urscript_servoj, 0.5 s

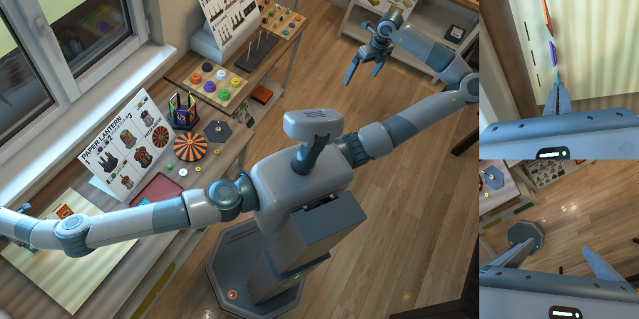R joints 13 111 12 120 -59 100 -148, 360 -481 476, 0 0 -100, 0 -100 0, 128. L joints 84 85 -114 43 -68 70 -104, 342 913 110, 0 0 -100, -86 -52 0, 3. Torso joints 741. Base. Camera -291 456 1490, 42 -28 -87, -41 -91 9
servoj([0.2211, 1.9448, 0.2055, 2.0931, -1.0274, 1.7400, -2.5757]) # right
rq_move(0) # right
servoj([1.4730, 1.4772, -1.9946, 0.7535, -1.1823, 1.2163, -1.8184]) # left
rq_move(249) # left
set_torso([0.741])
set_base([0.000, 0.000, 0.0000])

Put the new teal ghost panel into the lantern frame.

servoj([0.2199, 1.9452, 0.2059, 2.0928, -1.0274, 1.7394, -2.5759]) # right
servoj([1.6637, 1.5518, -1.8423, 0.8431, -1.4508, 1.4375, -1.7440]) # left
rq_move(255) # left
set_base([0.000, 0.000, -0.0001])
